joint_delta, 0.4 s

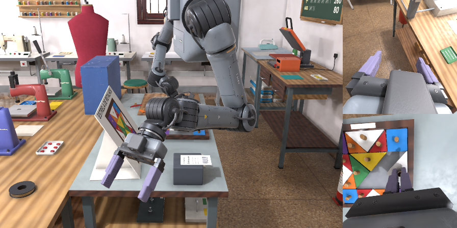R joints 13 64 -83 131 -63 -49 145, 27 -251 907, -28 1 -96, 4 100 0, 11. L joints -24 -5 41 134 0 -64 16, 306 563 1095, 49 59 -64, 77 -64 0, 94. Torso joints 598. Base. Camera 294 1173 1489, -14 -93 -34, -99 15 0

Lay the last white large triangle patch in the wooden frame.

R498499500494506501492489 B500500500
